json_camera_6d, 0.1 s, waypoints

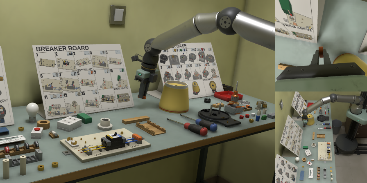R 22 15 1586, -20 92 35, 59 -17 79, 13. Camera 500, 9 -96 -27
{"arm": {"position": [0.022, 0.015, 1.586], "rotation": [-0.780, -0.364, 0.508, 0.592, -0.170, 0.787], "gripper": 0.013}}

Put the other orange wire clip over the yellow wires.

{"arm": {"position": [-0.007, 0.012, 1.513], "rotation": [-0.781, -0.362, 0.509, 0.592, -0.170, 0.787], "gripper": 0.003}}
